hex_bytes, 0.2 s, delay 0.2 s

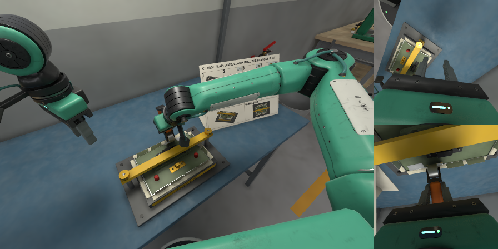R -73 418 395, -26 87 41, -84 0 -55, 28. L -257 285 246, 0 100 0, -86 0 51, 41. Base. Head -10 45. Camera 1396, 0 71 70, 100 0 0

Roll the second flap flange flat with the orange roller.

8538057E07F17107ECFF9800800800800800800A0F800800800800800
